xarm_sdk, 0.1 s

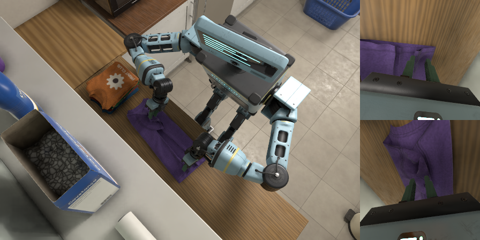R 444 -208 959, 42 0 -91, -90 8 -42, 24. L 518 106 948, 43 0 -90, 90 -10 43, 27. Base. Camera 739 241 2134, -29 -26 -92, -69 72 2
right.set_servo_cartesian([443.7, -208.5, 958.7, -155.2, 1.9, -94.4])
right.set_gripper_position(185)
left.set_servo_cartesian([517.7, 106.4, 947.7, 154.3, -2.5, 84.7])
left.set_gripper_position(206)
base.move(0.0, 0.0, 0.0)

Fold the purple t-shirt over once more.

right.set_servo_cartesian([429.2, -211.7, 966.0, -159.3, 1.6, -95.1])
right.set_gripper_position(154)
left.set_servo_cartesian([505.2, 107.6, 960.0, 157.7, -1.1, 87.6])
left.set_gripper_position(229)
